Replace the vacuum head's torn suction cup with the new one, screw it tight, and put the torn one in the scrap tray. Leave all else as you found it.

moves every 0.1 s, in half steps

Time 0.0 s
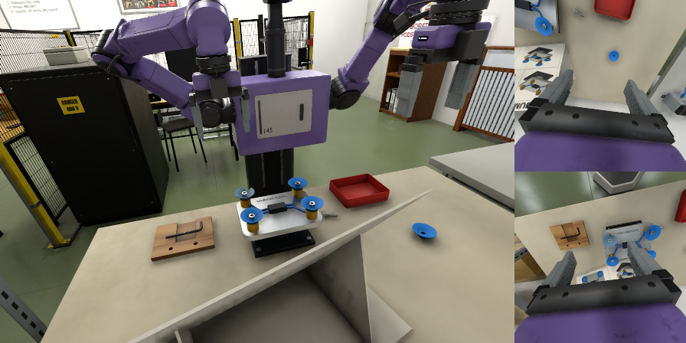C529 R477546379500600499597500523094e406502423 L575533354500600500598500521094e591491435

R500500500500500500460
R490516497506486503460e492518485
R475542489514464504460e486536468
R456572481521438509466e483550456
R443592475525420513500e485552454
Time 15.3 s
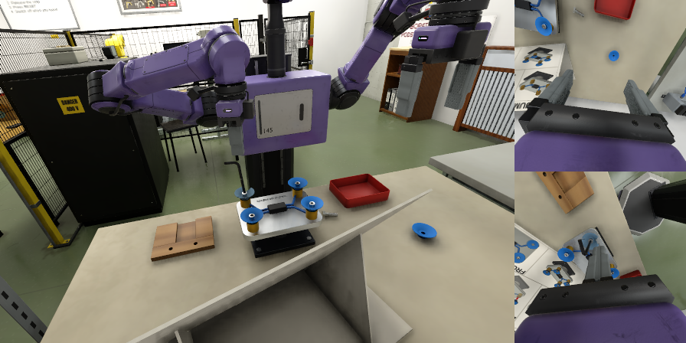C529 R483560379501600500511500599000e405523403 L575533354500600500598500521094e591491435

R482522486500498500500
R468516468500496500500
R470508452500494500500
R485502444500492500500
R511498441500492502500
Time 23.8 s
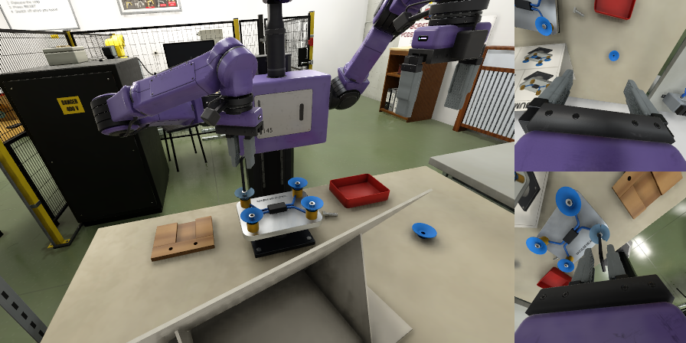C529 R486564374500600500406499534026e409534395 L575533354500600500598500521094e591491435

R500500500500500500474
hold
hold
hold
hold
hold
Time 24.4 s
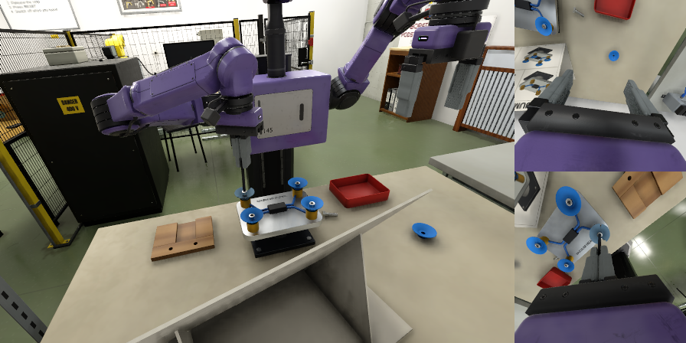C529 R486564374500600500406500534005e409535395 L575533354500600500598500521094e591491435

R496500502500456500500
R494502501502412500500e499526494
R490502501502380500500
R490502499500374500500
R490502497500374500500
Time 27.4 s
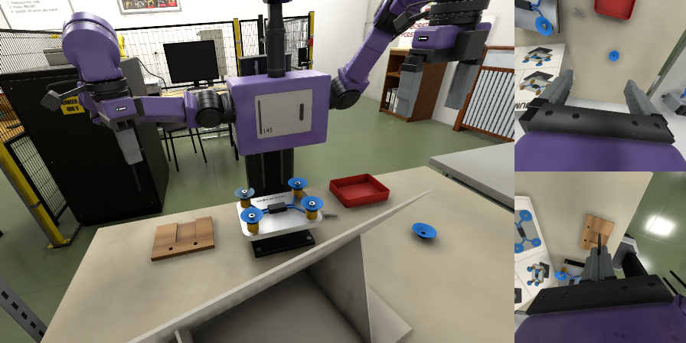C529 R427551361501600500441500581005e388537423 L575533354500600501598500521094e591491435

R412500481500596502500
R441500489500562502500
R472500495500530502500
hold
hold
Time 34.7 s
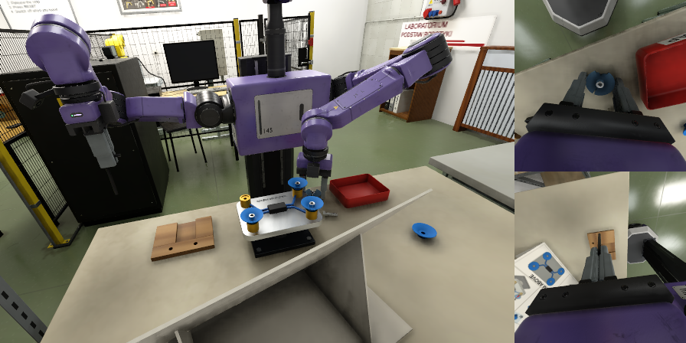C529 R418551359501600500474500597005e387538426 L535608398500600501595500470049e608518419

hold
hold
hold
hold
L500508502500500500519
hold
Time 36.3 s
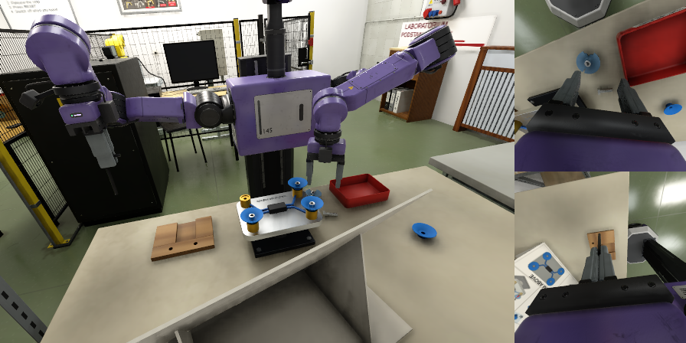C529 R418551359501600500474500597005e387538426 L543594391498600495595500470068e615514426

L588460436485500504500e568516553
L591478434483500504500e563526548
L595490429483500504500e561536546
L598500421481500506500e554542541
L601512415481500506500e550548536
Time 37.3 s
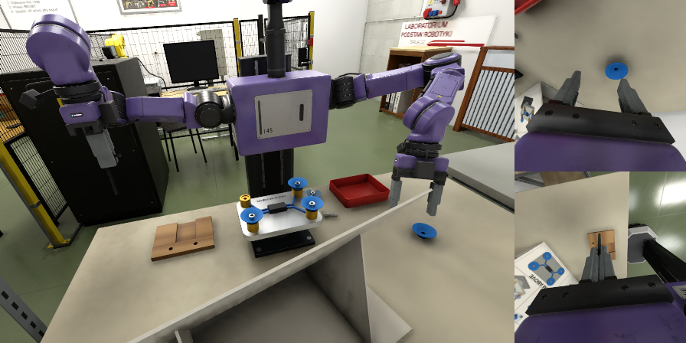C529 R418551359501600500474500597005e387538426 L587596357489594467595501469068e638532444

L562518451488498503500
L531510474
hold
L498500498498500500500
hold
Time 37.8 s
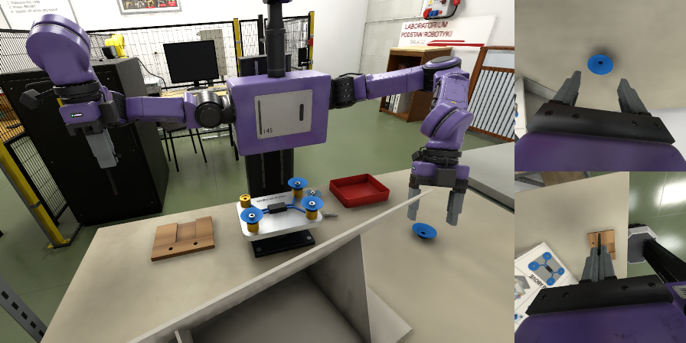C529 R418551359501600500474500597005e387538426 L593598352488592463595500470068e639534445

L500500500
hold
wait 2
L498520504
L495540507
L493554507e503522494
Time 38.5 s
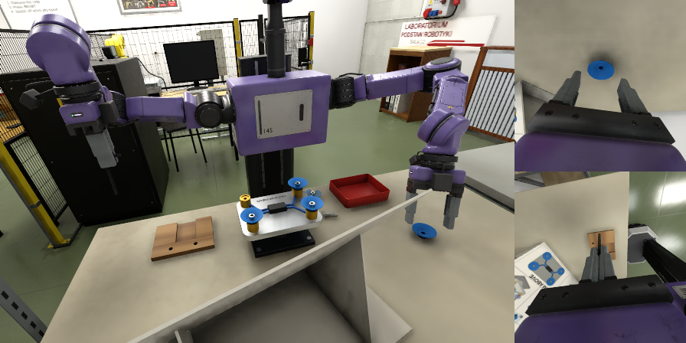C529 R418551359501600500474500597005e387538426 L592602352488592463595500470068e639535445

L493550505
L498534504
hold
L500502500
hold
hold
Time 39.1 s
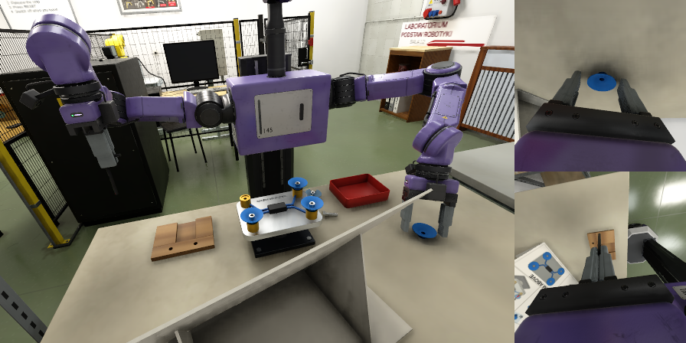C529 R418551359501600500474500597005e387538426 L591608353488592463595500470068e640538444

L500500500500500500474
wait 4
L500500500500500500492
hold
hold
L500470502
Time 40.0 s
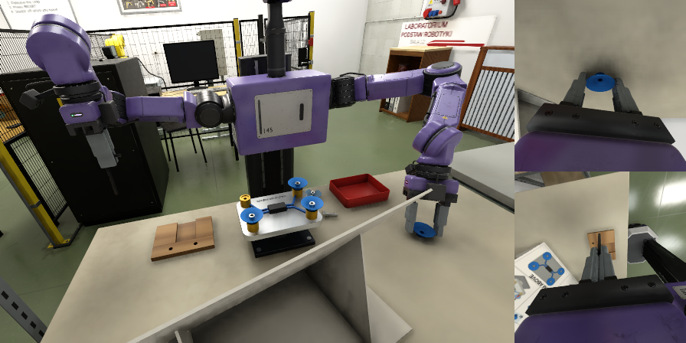C529 R418551359501600500474500597005e387538426 L591608353488592463595500470048e640538444

L494442503
L471418507
L444418509500500498500
L416420512e475458475
L399428516500500498500e466456466
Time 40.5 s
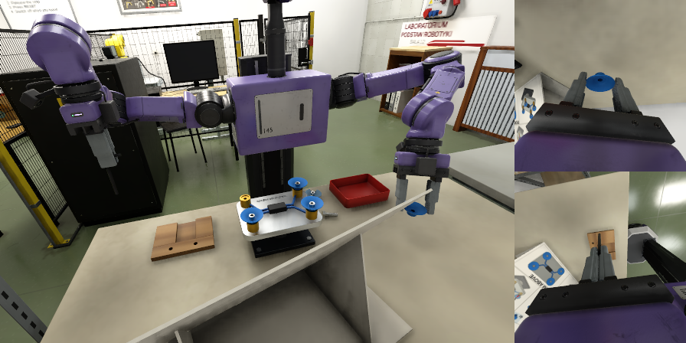C529 R418551359500600500474500597005e387538426 L581590355489592463595499470048e637530443

L391432517500500498500e458452461
L391434517e452446460
L393438515498500498500e446444461
L391442515e440446461
L387450517498500498500e432448460
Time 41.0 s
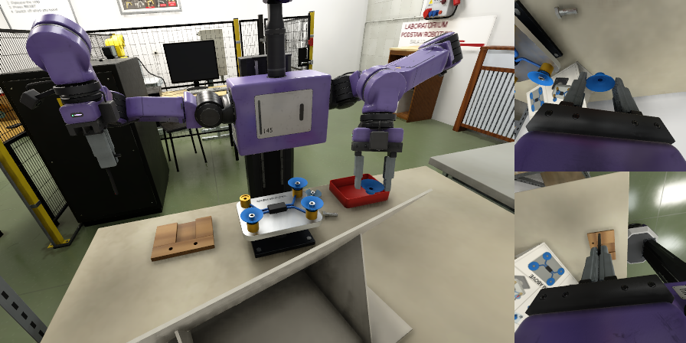C529 R418551359500600500474500597005e387538426 L556576359491592462595497470048e626518434

L383454518e424448461
L381460518500500498500e418452462
L383464516e414456465
L383474518498500498500e409464467
L383482522e407468473
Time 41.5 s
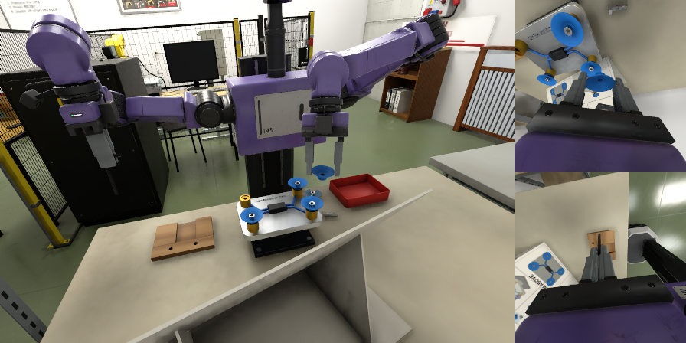C529 R418551359500600500474500597005e387538426 L529568363493592462596495471048e607507425

L384492524498500498500e406474475
L388500523e404482476
L387510521498500498500e400488478
L383516520e393496481
L383518520e391502485
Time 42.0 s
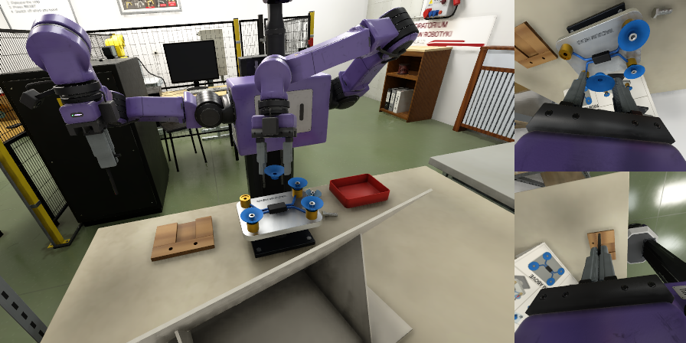C529 R418551359500600500474500597005e387538426 L502569368496592461596493471048e583503420

L391522521498500500500e398508490
L412528516e416514492
L436536510498500500500e436516492
L465546504e463518491
L488550501e481518490
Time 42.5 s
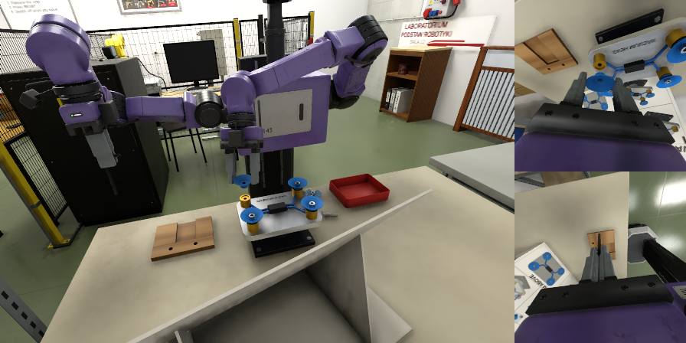C529 R417551359501600500474500597005e387538426 L486577370496592460596492472048e565506418

L498536498
L502518498
hold
hold
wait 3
L500506498500500498500
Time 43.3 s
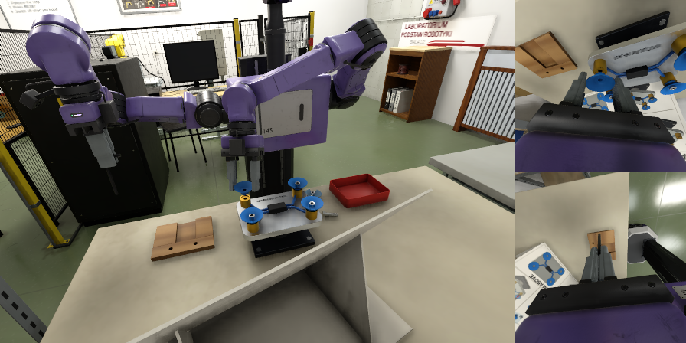C529 R418551359501600500474500597005e387538426 L486581370496592460596492472048e564508417

L500514496
L500516496498500498500
L502512496
L502510498
L502508500
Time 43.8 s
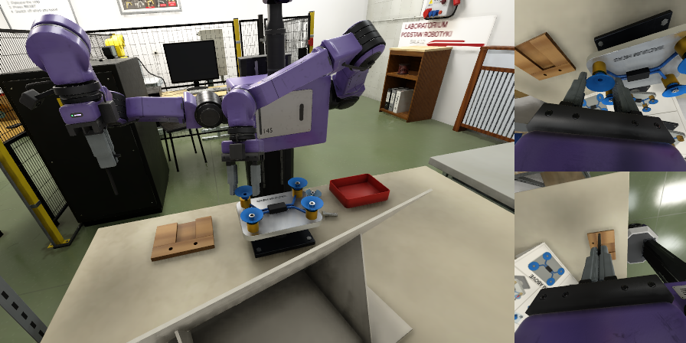C529 R418551359501600500474500597005e387538426 L486584369497591460595490472048e563508417

L500508500
L500508502
L500508502
hold
hold
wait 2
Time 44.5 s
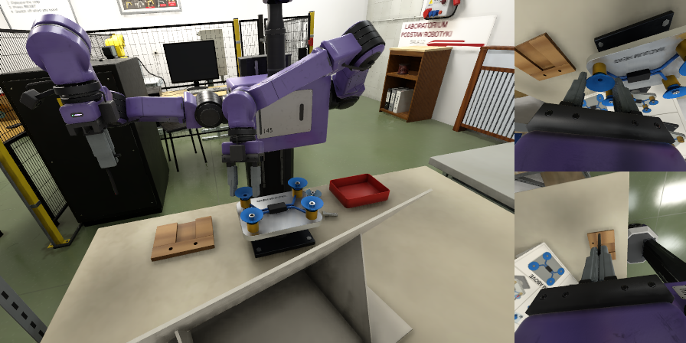C529 R418551359501600500474500597005e387538426 L486584369497591459596491472048e563509417

hold
hold
L500506502502500500520
hold
hold
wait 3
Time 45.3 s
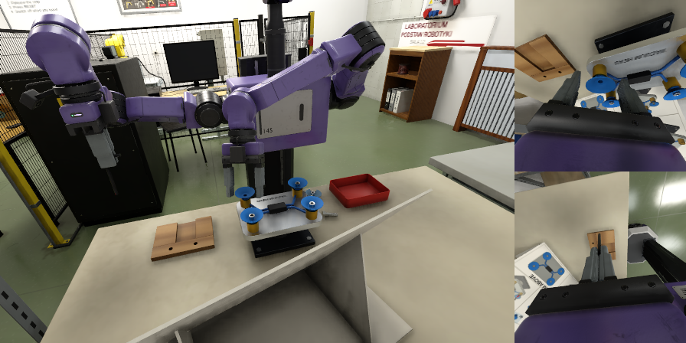C529 R418551359501600500474500597005e387538426 L486585370497592460596491472068e563509416

L502484500
L502456500e507490505
L515438508504502498500
L540440523510502499500
L570454541516502498500
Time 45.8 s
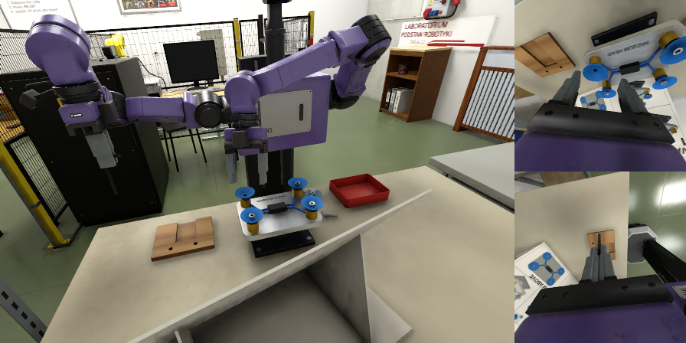C529 R417552359501600500474500597005e387538426 L490575372497593463595492471068e567506418

L594470556523502497500e593478513
L605482563525502497500e601486514
L605496565527500497500e601496516
L597510560527500497500e591502517
L592524555525500497500e583510514
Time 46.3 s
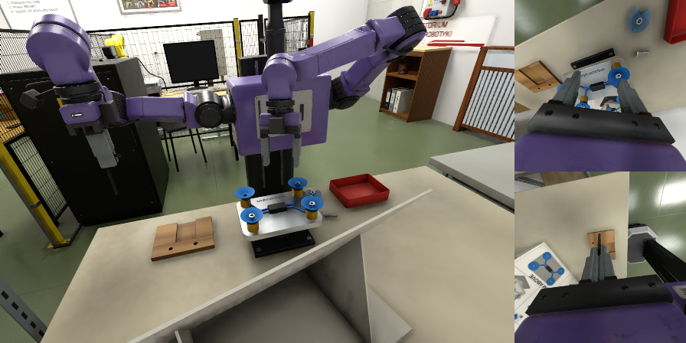C529 R418551359501600500474500597005e387538426 L512573386498598481595496468068e589503422

L587544551523500497500e575518511
L581562544521500496500e568526506
L574578539519500496500e559534499
L564590538518500498500e549540494
L554590533516500498500e541542491
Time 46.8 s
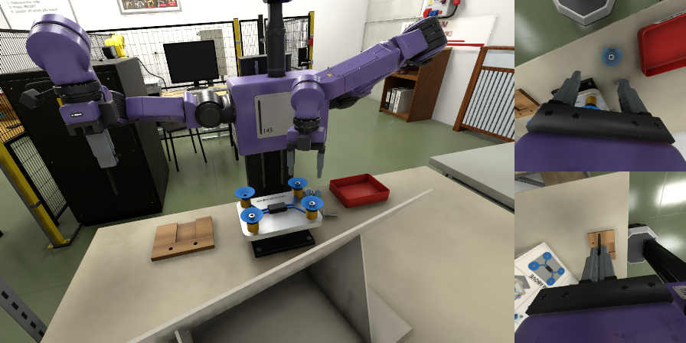C529 R418551359501600500474500597005e387538426 L529589395499600495595499468068e604509423

L545580528512500497500e531538492
L532556518508500499500
L517530510
hold
hold
hold
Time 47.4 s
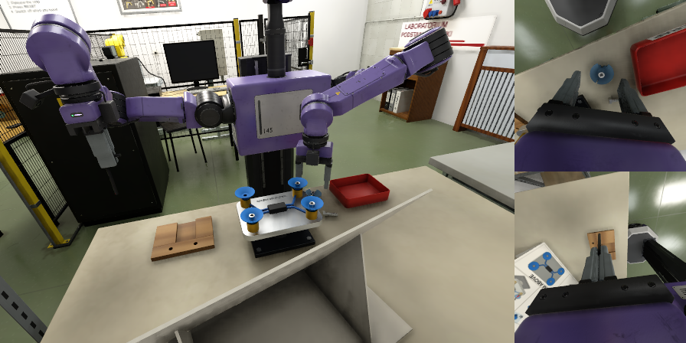C529 R418551359501600500474500597005e387538426 L534599398500600500595500467068e609515422

hold
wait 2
L504512500500500500460
L506524499500500500460
L506532499500500500469
L502530498
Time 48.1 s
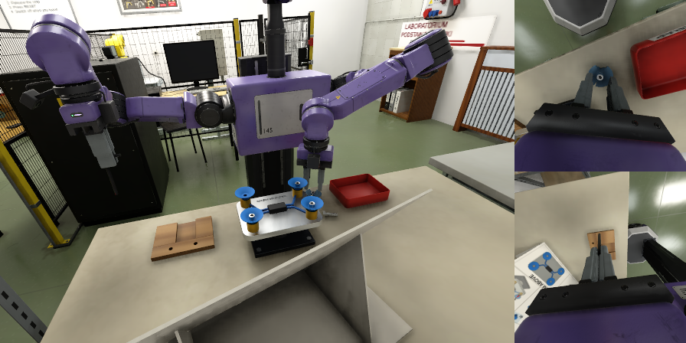C529 R418551359501600500474500597005e387538426 L535602398500600500595500468026e609516421

L502528500
L502524500
L502516502e501512494
hold
hold
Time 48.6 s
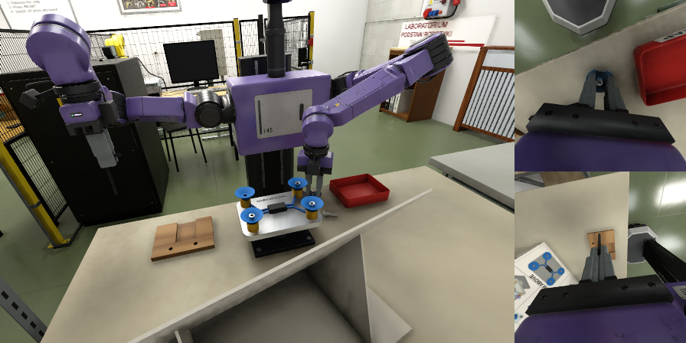C529 R418551359501600500474500597005e387538426 L535606398500600500595500468019e609518419

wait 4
L502504500502500500489
hold
L500504500
hold
L500504500500500500496
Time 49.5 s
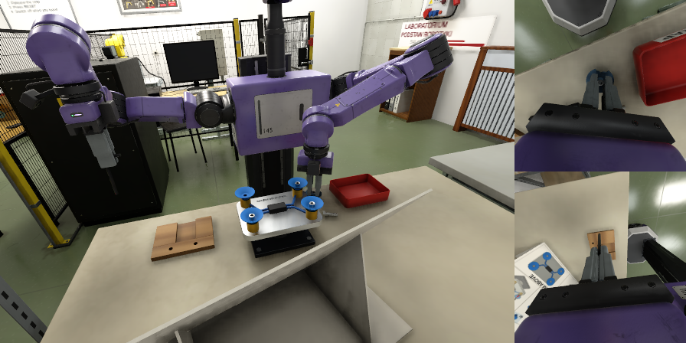C529 R418551359501600500474500597005e387538426 L535606398500600500595500467012e609518419

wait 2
L500492498
L500478498
L496452498
L486434500e496470516
L462424499e473466507
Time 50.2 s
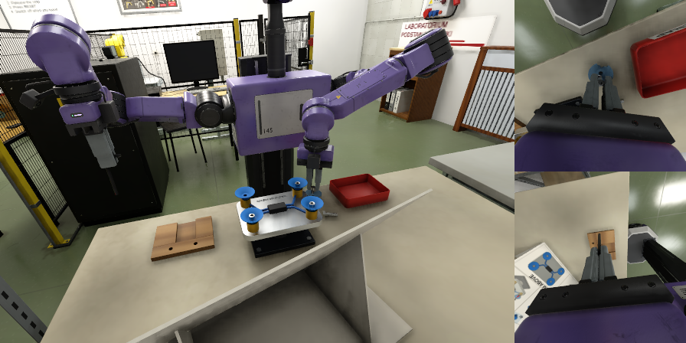C529 R418551359501600500474500597005e387538426 L535599397500600500595500467012e609514422

L436422496e450464496
L418422498e431460492
L409420499e426462493
L408424497e422466495
L409428489e418474494
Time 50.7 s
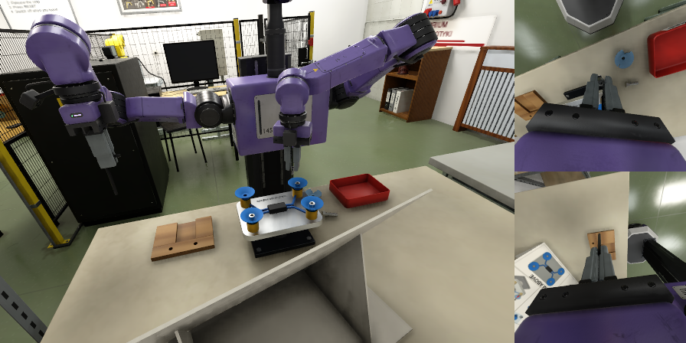C529 R418552359500600500474500597005e387538426 L517581397500600501595500467012e595506421

L410440475e417486490
L414452459e415498486
L420468442e418510482
L428482429e418522480
L431492417e414534478
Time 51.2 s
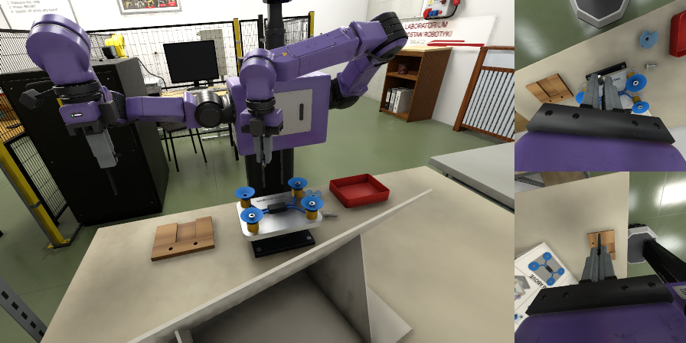C529 R418551359500600500474500597005e387538426 L498571387500600501595500467012e575506417

L434500411e412542479
L445510419e422546482
L459522437
L479536461
L494542481
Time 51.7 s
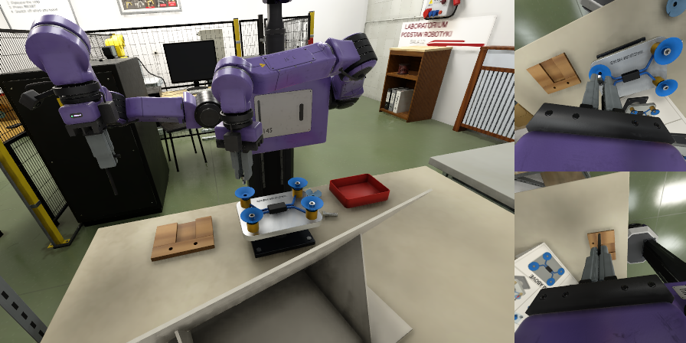C529 R417552359501600500474500597005e387538426 L486573371500600501595500467012e558515414

L503534492
L504516498498500500500
hold
hold
hold
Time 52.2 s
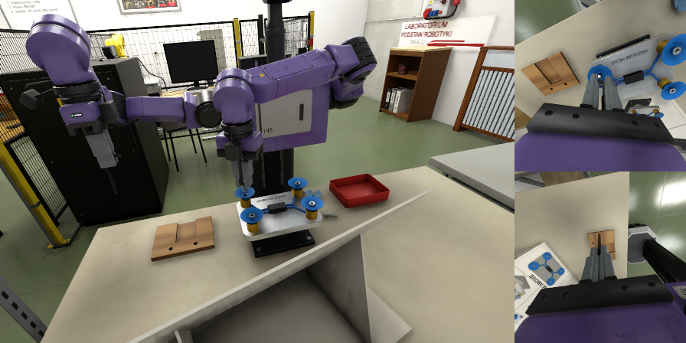C529 R418551359501600500474500597005e387538426 L486578371500600500595500467012e558516413

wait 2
Le505508495
Le507518489
Le510526485
L500504498498500498500
L498508498497500494500
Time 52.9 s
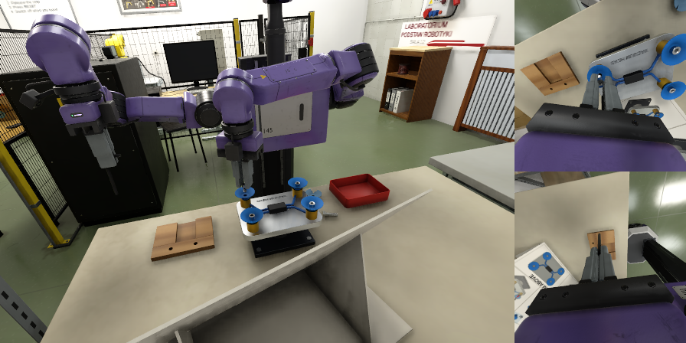C529 R418552359501600500474500597005e387538426 L486578371500600500595500468012e559520411

L498512498497500492500e482510500
L498510500
L500510500
L502510500
L502510500
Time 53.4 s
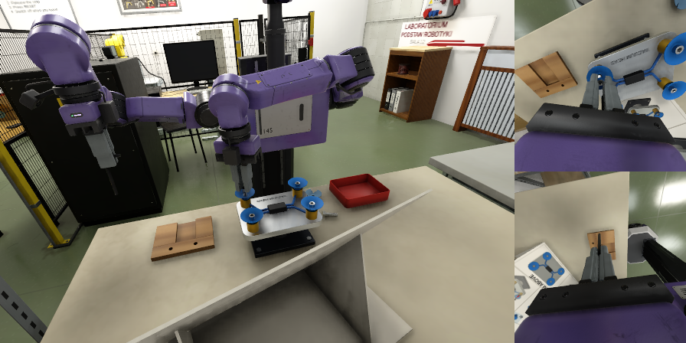C529 R418551359501600500474500597005e387538426 L486580370504600499594496468012e557521411

hold
hold
hold
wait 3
L500504502
L500508502500500498500
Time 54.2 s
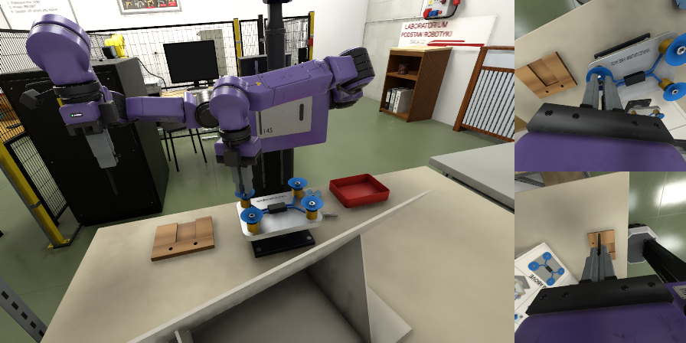C529 R418551359501600500474500597005e387538426 L486581370504600499594496468012e557522411

L500510502
L500508500
hold
L502502500500508500500
L502502498500546500500e509516491
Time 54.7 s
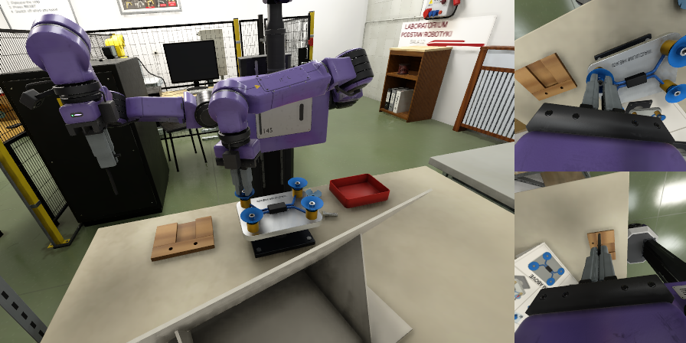C529 R418551359501600500474500597005e387538426 L486583370505600499594495467012e557522411

L504502498500590500500
L504502498500622500500e523540479
L502502496500632498500
L502502496500632498500e518548482
L504502497500632498500
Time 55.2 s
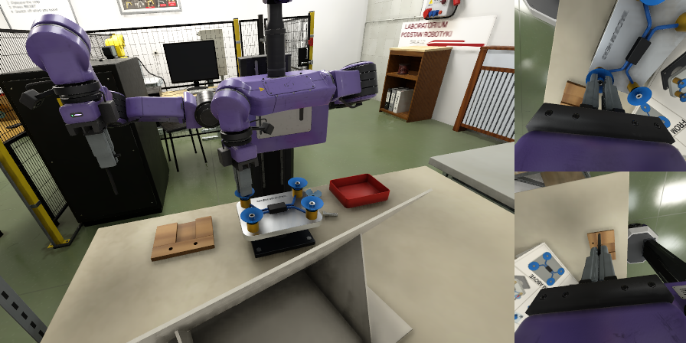C529 R418551359501600500474500597005e387538426 L485583370503600496536495407012e561530407

L502502496500632500500e518554484
L502504496500634500500
L502504496500632500500e505556489
L502504496500624500500
L502504496498586500500
